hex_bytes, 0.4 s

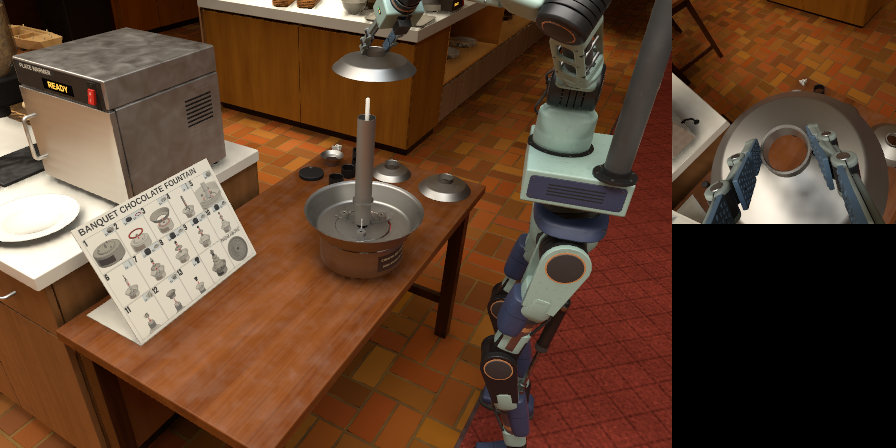R 108 374 1413, -25 71 66, 94 0 35, 52. Base. Camera 923, 1 54 84, 100 -1 0

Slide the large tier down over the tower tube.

68A6D465586E81978EB8E800800800
